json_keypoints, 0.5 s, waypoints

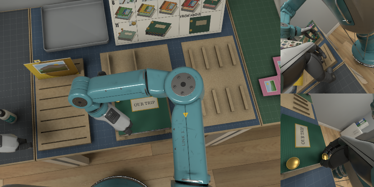R 385 -103 60, 0 0 -100, -70 -72 0, 20, tips 15 29 125, 25 64 126, 6 64 125. L 345 227 94, 0 0 -100, -1 100 0, 23, tips 16 -20 106, 17 -73 107, 6 -44 74. Base. Camera 199 -143 979, 29 -4 -95, -14 -99 0
{"right": {"points": [384.8, -103.1, 180.2, 398.7, -88.9, 60.2, 371.0, -117.3, 60.2], "thumb": [15.2, 29.0, 124.9], "index": [24.6, 63.6, 126.2], "middle": [6.4, 63.7, 125.4]}, "left": {"points": [345.0, 226.5, 213.9, 344.8, 248.2, 93.9, 345.2, 205.1, 93.8], "thumb": [16.2, -20.3, 106.4], "index": [16.5, -73.0, 107.3], "middle": [6.5, -43.8, 73.9]}, "base": [0.0, 0.0, 0.000]}

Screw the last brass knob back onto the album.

{"right": {"points": [384.8, -103.1, 180.0, 392.3, -95.7, 60.0, 378.1, -110.2, 60.0], "thumb": [17.3, 52.0, 117.3], "index": [21.8, 49.6, 121.8], "middle": [5.6, 53.1, 120.8]}, "left": {"points": [344.9, 226.5, 213.6, 345.0, 248.2, 93.6, 345.4, 205.0, 93.6], "thumb": [16.3, -19.9, 106.8], "index": [15.9, -73.8, 107.4], "middle": [6.5, -43.9, 73.4]}}
